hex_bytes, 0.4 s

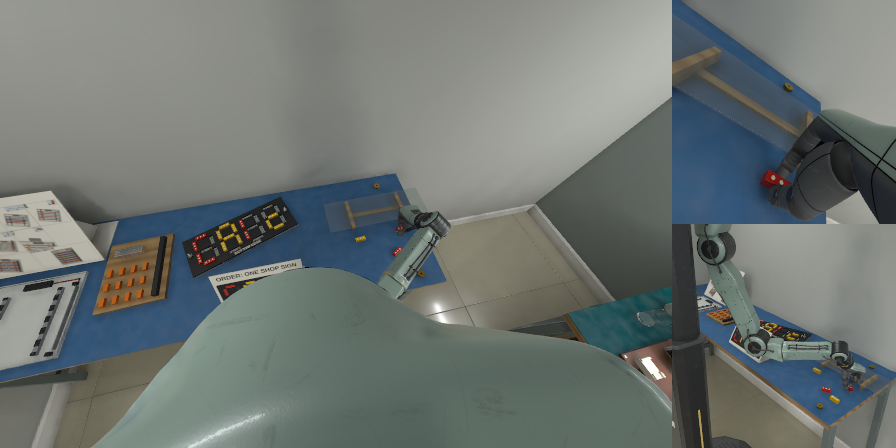R 285 840 487, 0 100 2, -9 -2 100, 1, tips 19 40 149, 22 69 151, 8 52 85, -13 48 75. Base. Camera 863, 0 86 51, 100 0 0

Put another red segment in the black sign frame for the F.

7FD8037C0800800800FFF80080080080080080080180C7D68008117E4800800800
